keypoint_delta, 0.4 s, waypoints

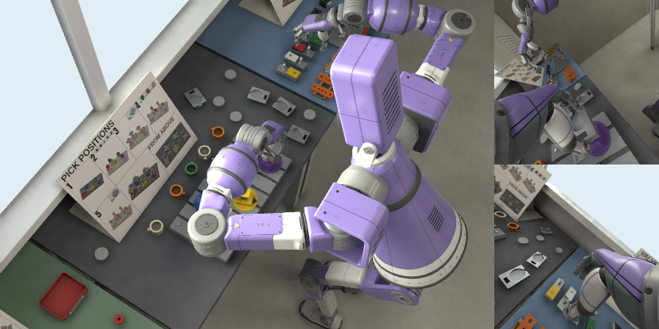R 238 1441 1179, -1 100 0, -93 -1 36, 63, tips 15 7 125, 23 86 125, 6 86 125, -10 40 66. L 111 1508 836, 0 100 0, -52 0 -85, 60, tips 15 -10 125, 24 -84 126, 7 -84 125, -10 -43 56. Base. Camera 1623, 2 89 46, 100 -2 0

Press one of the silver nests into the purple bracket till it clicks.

R499500499497500502506501498t500500500i500500500m500500500r500500500 L498504501508501512493501488t503465493i498519498m499519496r500501500 B499500500
